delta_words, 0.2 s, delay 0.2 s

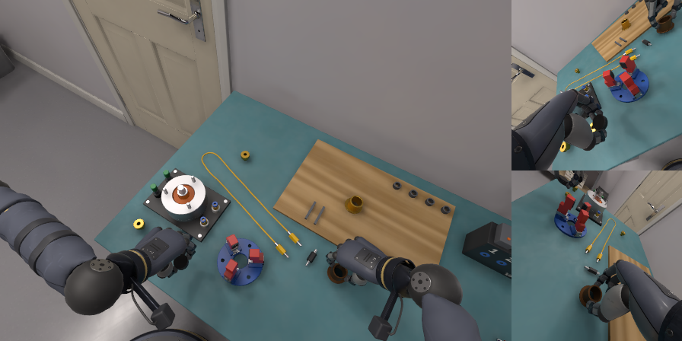R 207 666 140, 0 100 0, -68 0 73, 16, tips 15 26 124, 15 68 125, 7 45 62, -10 42 56, -22 42 51. L -148 631 150, 0 100 0, -53 0 -85, 24, tips 15 -28 124, 24 -67 126, 6 -66 125, -10 -43 56, -22 -42 51. Camera 703, 2 86 52, 100 -2 0

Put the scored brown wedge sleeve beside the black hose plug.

R left 1 down 9 away 1 tipaway 0 close 15t502519495i503482495m500499501r500500501l501499501 L right 0 close 15t502487496i498510497m500503499r500500500l500500500
